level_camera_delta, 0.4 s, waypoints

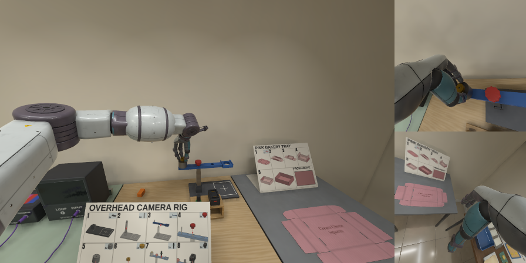R 755 206 99, 0 100 0, 41 0 91, 119, tips 21 -13 152, 30 130 154, 6 130 155. L -83 376 699, 4 100 0, 61 -2 -79, 33, tips 21 -31 153, 30 -84 155, 5 -85 154. Base. Head 25 17. Camera 1451, 0 30 95, 100 0 0

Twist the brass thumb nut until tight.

R500500500500500500500m500500500 L498500501498404502499t500499500i500502500m500501500 B500500500
